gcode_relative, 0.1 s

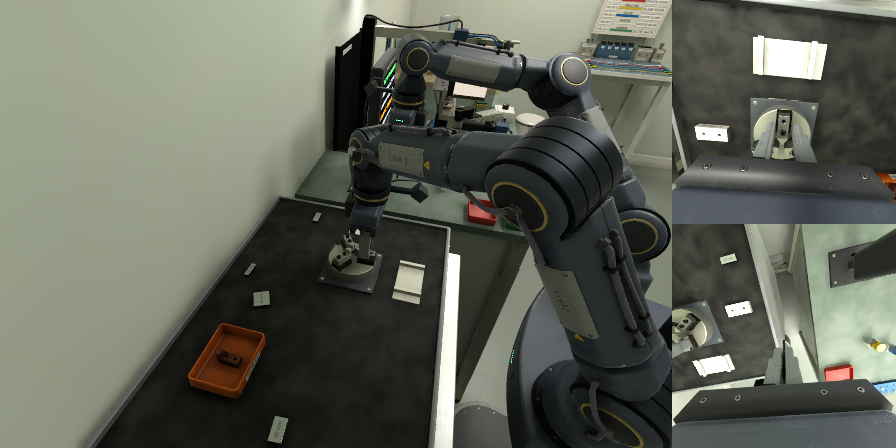R 551 -132 1126, 0 0 -100, 16 -99 0, 4. L 507 102 1031, 0 0 -100, -28 96 0, 24. Base. Camera 260 633 1530, 41 -68 -60, -85 -53 3

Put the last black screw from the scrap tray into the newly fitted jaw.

T1 G91 G1 X0.0 Y0.0 Z0.0 A0.0 B0.0 C0.0 S0.1
T2 G91 G1 X0.9 Y2.5 Z6.5
